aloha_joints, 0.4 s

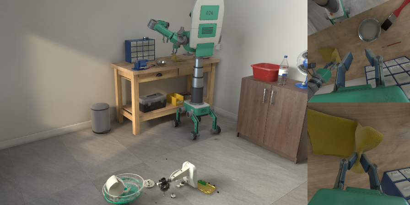R joints 102 4 69 82 -74 -62 81, 512 57 984, 3 18 -98, 14 97 18, 8. L joints 143 52 57 124 -59 -84 61, 371 280 1178, 0 0 -100, 0 100 0, 36. Torso joints 382. Base. Camera -2742 2032 1594, 84 -43 -33, -45 -89 0
[2.497, 0.905, 0.994, 2.171, -1.024, -1.458, 1.069, 0.31, 1.772, 0.064, 1.204, 1.423, -1.284, -1.079, 1.411, 0.07, 0.382, 0.000, 0.000, 0.000]

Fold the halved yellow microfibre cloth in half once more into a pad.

[2.498, 0.905, 0.995, 2.170, -1.022, -1.459, 1.069, 0.31, 1.771, 0.091, 1.210, 1.454, -1.297, -1.061, 1.418, 0.03, 0.381, 0.000, 0.000, 0.000]
